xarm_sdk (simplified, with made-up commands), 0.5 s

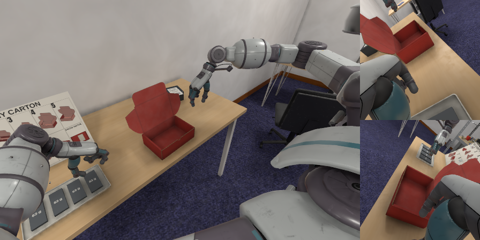R 690 -101 994, 0 0 -100, 7 100 0, 30, tips 22 23 153, 22 93 155, 9 54 93. L 693 479 901, 0 -1 -100, -9 100 -1, 37, tips 22 -18 144, 23 -96 141, 9 -54 93. Base. Camera 144 453 1480, 62 -48 -62, -62 -78 -1
right.set_servo_cartesian([689.7, -100.8, 993.8, 179.8, 0.1, 175.7])
right.set_gripper_position(217)
right.move_thumb(21.5, 22.7, 152.8)
right.move_index(21.9, 93.1, 154.6)
right.move_middle(8.8, 54.0, 92.7)
left.set_servo_cartesian([692.8, 479.4, 900.5, -179.4, 0.0, -174.9])
left.set_gripper_position(265)
left.move_thumb(22.5, -17.6, 144.1)
left.move_index(23.2, -95.8, 140.8)
left.move_middle(8.6, -54.5, 92.8)
base.move(0.0, 0.0, 0.0)

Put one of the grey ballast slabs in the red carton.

right.set_servo_cartesian([689.7, -101.0, 993.7, 179.8, 0.1, 175.7])
right.move_thumb(21.7, 23.4, 152.6)
right.move_middle(8.8, 54.4, 92.1)
left.set_servo_cartesian([695.1, 500.9, 894.5, -179.9, -0.1, -174.9])
left.set_gripper_position(246)
left.move_thumb(23.5, -20.1, 139.5)
left.move_index(23.3, -95.9, 140.4)
left.move_middle(8.6, -53.8, 92.0)
